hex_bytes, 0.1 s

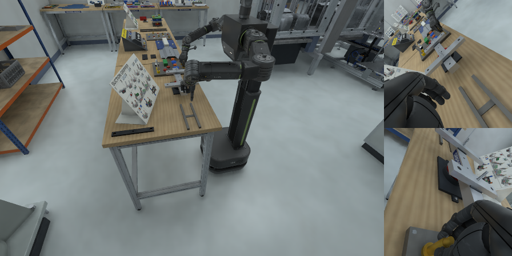R -49 651 1517, 0 100 -1, -29 -1 -96, 6, tips 13 29 105, 20 50 105, 5 46 105, -8 34 48, -18 34 44. L 0 503 806, 0 100 0, 23 0 -97, 64, tips 12 -1 105, 17 -77 105, 4 -77 105, -11 -78 102, -23 -79 90. Base. Camera 1595, 1 67 74, 100 -2 0

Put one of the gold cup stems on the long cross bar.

8028027EB800800800FFF7F28078057FC7F17FA800800800800800800800800800800800800800800800346800800800800800800800800800800800800800800800800800800
